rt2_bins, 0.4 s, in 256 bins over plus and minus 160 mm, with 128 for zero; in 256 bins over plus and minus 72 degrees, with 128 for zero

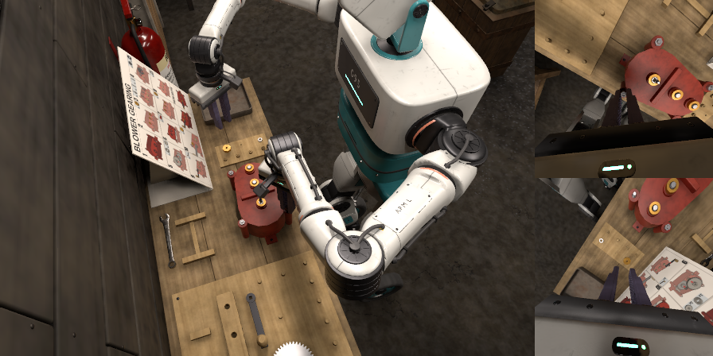R 445 -205 964, 0 0 -100, 85 52 0, 24. L 341 100 919, 0 0 -100, 67 -75 0, 12. Base. Camera 459 559 1824, -8 -52 -85, -96 27 -7

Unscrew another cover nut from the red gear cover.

0 128 128 128 128 128 128 207 128 128 128 129 128 184 255 128 128 128
